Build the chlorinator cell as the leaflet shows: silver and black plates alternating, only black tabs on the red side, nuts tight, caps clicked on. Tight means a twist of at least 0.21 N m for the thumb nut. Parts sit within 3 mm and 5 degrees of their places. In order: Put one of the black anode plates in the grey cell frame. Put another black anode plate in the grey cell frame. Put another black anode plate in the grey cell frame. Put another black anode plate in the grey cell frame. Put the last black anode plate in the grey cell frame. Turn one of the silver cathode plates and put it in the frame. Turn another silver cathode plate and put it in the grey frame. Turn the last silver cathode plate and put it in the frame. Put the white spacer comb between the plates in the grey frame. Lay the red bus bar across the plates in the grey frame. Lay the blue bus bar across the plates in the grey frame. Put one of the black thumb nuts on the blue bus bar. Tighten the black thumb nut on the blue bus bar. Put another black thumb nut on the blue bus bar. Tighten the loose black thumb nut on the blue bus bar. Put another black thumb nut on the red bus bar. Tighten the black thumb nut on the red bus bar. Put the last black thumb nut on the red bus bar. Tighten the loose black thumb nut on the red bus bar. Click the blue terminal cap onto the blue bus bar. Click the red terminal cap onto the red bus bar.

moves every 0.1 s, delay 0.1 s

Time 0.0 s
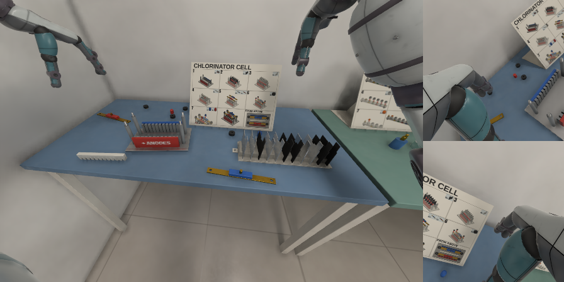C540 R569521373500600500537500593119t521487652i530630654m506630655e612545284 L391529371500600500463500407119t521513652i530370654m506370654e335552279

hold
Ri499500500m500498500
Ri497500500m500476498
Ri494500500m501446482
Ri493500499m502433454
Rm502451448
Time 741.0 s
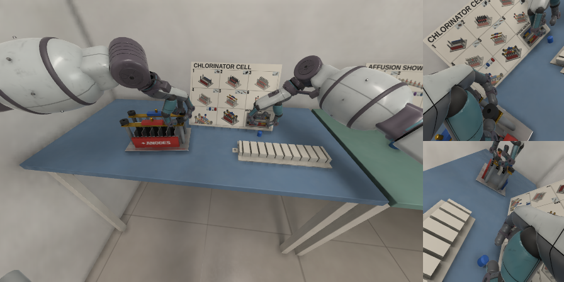C540 R556585380501600500402500517019t525531633i525586635m509554593e620547277 L468570364500600499455499411009t515463633i537424635m509444587e348528302

Lt497498500i503500500
Lt496501500i504497500
Lt496503500i503496500
Lt502504500i499494500
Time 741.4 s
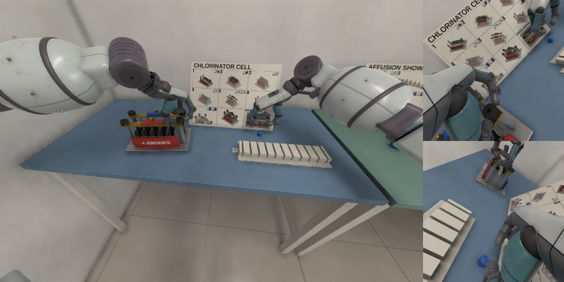C540 R556585380501600500402500517019t525531633i525586635m509554593e620547277 L468570364500600499455499411007t510462634i541425635m509444587e348528302

Lt509505500i492493500
Lt515505500i487494500
Lt514503500i487496500
Lt509500499i492501499
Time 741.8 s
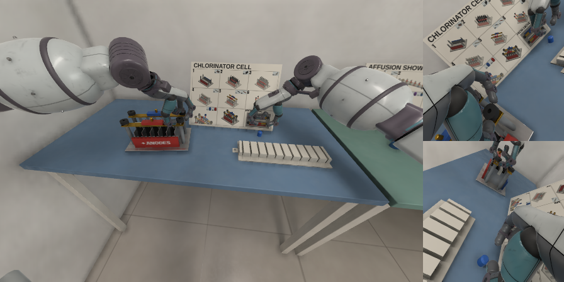C540 R556585380501600500402500517019t525531633i525586635m509554593e620547277 L468570364500600499455499411016t517467634i535417635m509444587e348528302

Lt504496499i497505499
Lt501493499i499509499
Lt499493499i500508499
Li501505499
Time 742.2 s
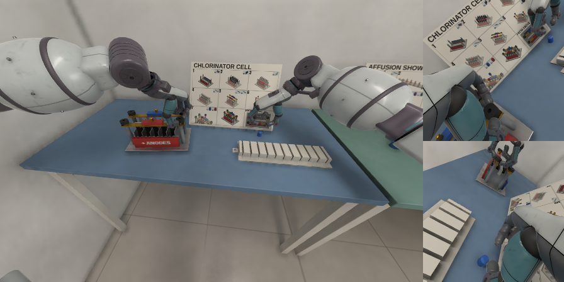C540 R556585380501600500402500517019t525531633i525586635m509554593e620547277 L468570364500600499455499411014t525466633i527421634m509444587e348528302

Lt497494498i503505498
Lt496493498i504505498
Lt495493498i506506498
Lt495492498i506507498
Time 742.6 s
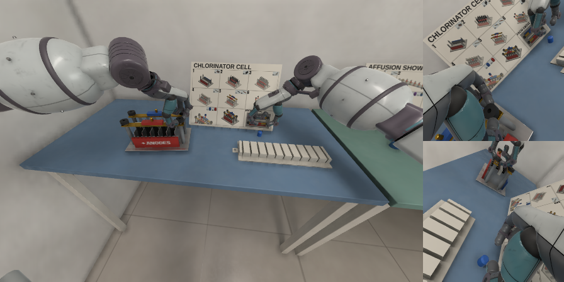C540 R556585380501600500402500517019t525531633i525586635m509554593e620547277 L468570364500600499455499411012t522465634i529422635m509444587e348528302

Lt495491498i505507498
Lt495490498i503507498
Li502507498
Lt496497500i503501501
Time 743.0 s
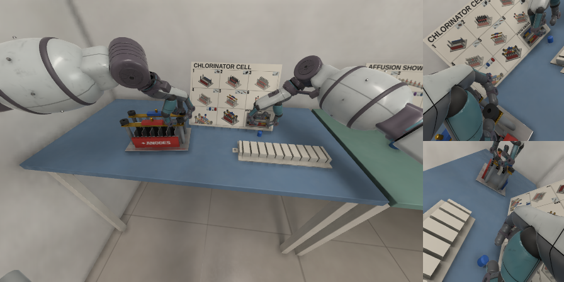C540 R556585380501600500402500517019t525531633i525586635m509554593e620547277 L468570364500600499455499411008t514463633i537425634m509444587e348528302

Lt496500500i504498501
Lt496502499i503496500
Lt500504500i501495500
Lt507505500i495494500
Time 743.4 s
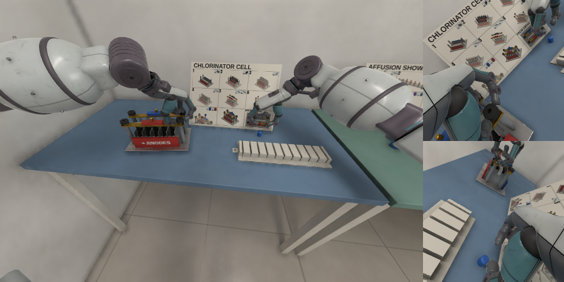C540 R556585380501600500402500517019t525531633i525586635m509554593e620547277 L468570364500600499455499411007t508462633i542424635m509444587e348528302

Lt513505500i488493500
Lt515504500i486495500
Lt511501499i490499499
Lt505497499i495504499
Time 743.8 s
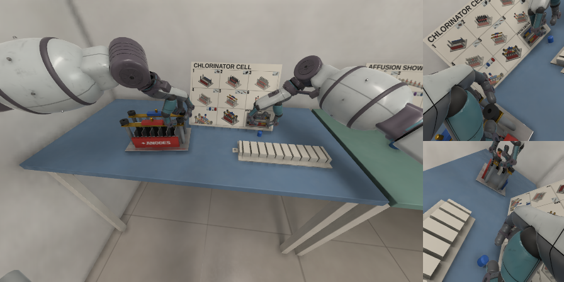C540 R556585380501600500402500517019t525531633i525586635m509554593e620547277 L468570364500600499455499411017t520468633i531416635m509444587e348528302

Lt502494499i499508499
Lt501493499i500508499
Lt499494499i501506499
Li502505498
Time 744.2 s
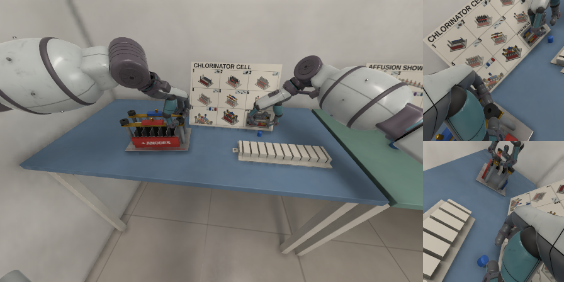C540 R556585380501600500402500517019t525531633i525586635m509554593e620547277 L468570364500600499455499411013t525466633i526421635m509444587e348528302

Lt497494498i504505498
Lt495493498i505506498
Lt494492498i506506498
Lt494491498i505507498
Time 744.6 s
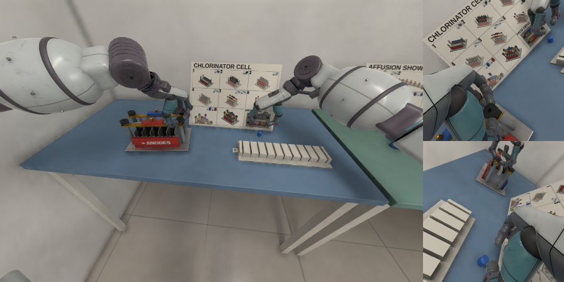C540 R556585380501600500402500517019t525531633i525586635m509554593e620547277 L468570364500600499455499411012t520465633i531422635m509444587e348528302

Lt495490498i504507498
Lt497490498i503507498
Lt498491498i501507498
Lt497499500i504500500
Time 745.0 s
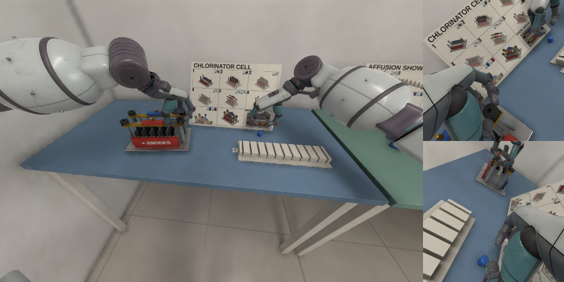C540 R556585380501600500402500517019t525531633i525586635m509554593e620547277 L468570364500600499455499411007t512462633i539426635m509444587e348528302

Lt496502500i504496500
Lt498503500i503495500
Lt503504500i497494500
Lt510505500i490494500
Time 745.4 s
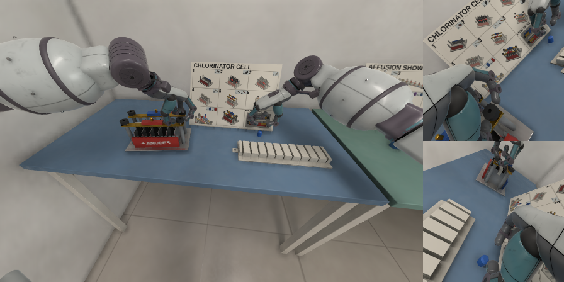C540 R556585380501600500402500517019t525531633i525586635m509554593e620547277 L468570364500600499455499411010t508463633i543422635m509444587e348528302

Lt515504500i486494500
Lt513502500i488497500
Lt508499500i493502500
Lt503495499i497506499
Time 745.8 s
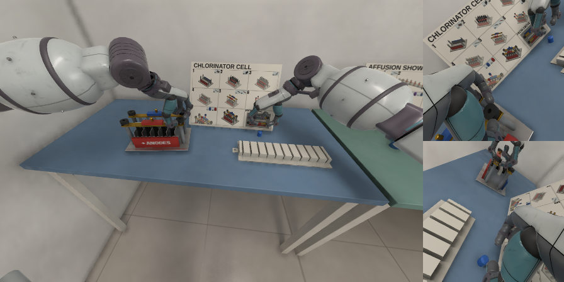C540 R556585380501600500402500517019t525531633i525586635m509554593e620547277 L468570364500600499455499411018t523468633i528416635m509444587e348528302

Lt502493498i500509498
Lt500493498
Lt499494499i502506499
Lt497493499i503505499
Lt496493498i505506498
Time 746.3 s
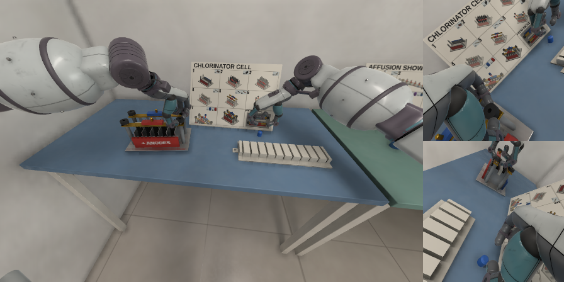C540 R556585380501600500402500517019t525531633i525586635m509554593e620547277 L468570364500600499455499411014t524466634i526421634m509444587e348528302

Lt495492498i506507498
Lt495491498i506507498
Lt495490498i504508498
Lt497490498i503508498
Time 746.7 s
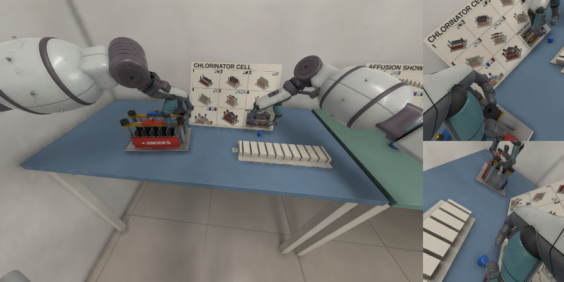C540 R556585380501600500402500517019t525531633i525586635m509554593e620547277 L468570364500600499455499411011t517465634i534423635m509444587e348528302

Lt498491498
Lt497498500i503501500
Lt496501500i503497500
Lt497502500i504496500
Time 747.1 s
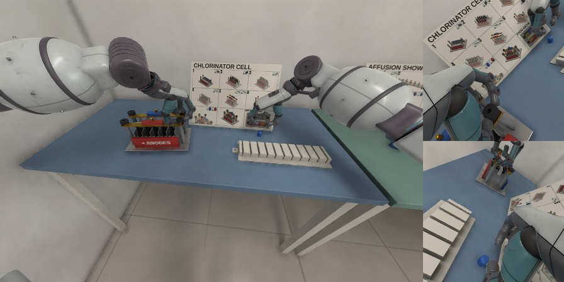C540 R556585380501600500402500517019t525531633i525586635m509554593e620547277 L468570364500600499455499411006t510461634i540426635m509444587e348528302

Lt501504500i500495500
Lt508505500i493494500
Lt514505500i487494500
Lt515504500i487495500
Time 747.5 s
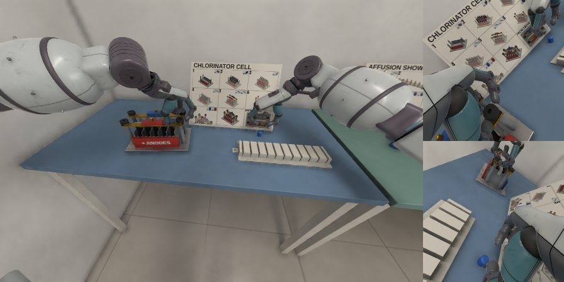C540 R556585380501600500402500517019t525531633i525586635m509554593e620547277 L468570364500600499455499411013t511465634i540420635m509444587e348528302

Lt510501499i491500499
Lt505496499i496505499
Lt501493498i499508498
Lt499493499i501508499
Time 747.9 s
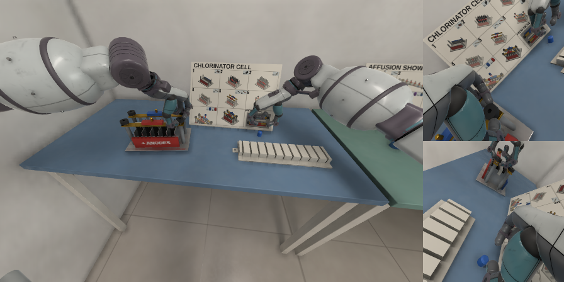C540 R556585380501600500402500517019t525531633i525586635m509554593e620547277 L468570364500600499455499411016t525468633i527418634m509444587e348528302

L500500500
Lt498494499i503505499
Lt497493498i504505498
Lt495493498i505506498
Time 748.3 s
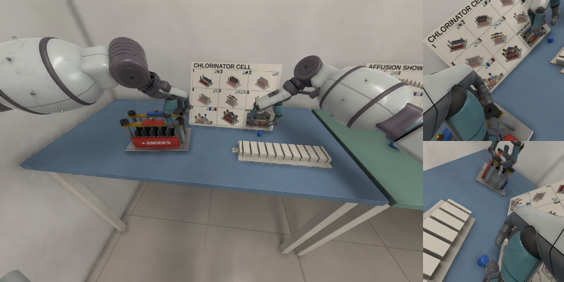C540 R556585380501600500402500517019t525531633i525586635m509554593e620547277 L468570364500600499455499411013t524466634i527421635m509444587e348528302

Lt494492498i505507498
Lt494491498i505507498
Lt495491498i504507498
Lt497491498i502507498
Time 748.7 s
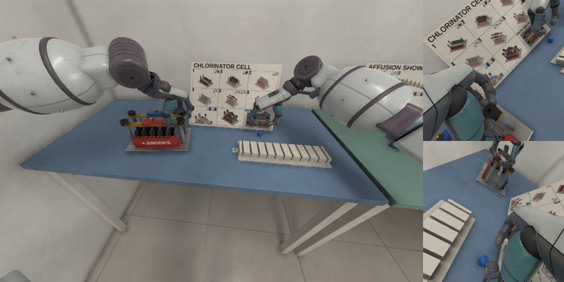C540 R556585380501600500402500517019t525531633i525586635m509554593e620547277 L468570364500600499455499411010t516464634i535424635m509444587e347528302

Lt496497500i503502500
Lt496500500i503499500
Lt496502500i504496501
Lt499503499i502496500
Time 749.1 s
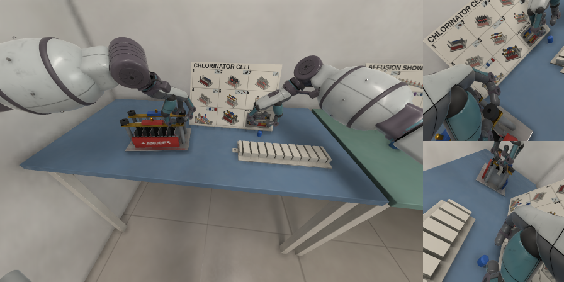C540 R556585380501600500402500517019t525531633i525586635m509554593e620547277 L468570364500600499455499411006t510461634i540426635m509444587e347528302

Lt505504500i496494500
Lt512505500i489493500
Lt515505500i486494500
Lt512502500i489498500
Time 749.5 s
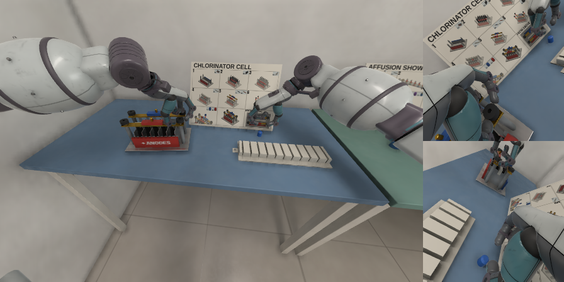C540 R556585380501600500402500517019t525531633i525586635m509554593e620547277 L468570364500600499455499411014t513465633i537419635m509444587e348528302

Lt507498499i494503499
Lt503495499i499507499
Lt501493498i500509498
Lt499493499i501507499
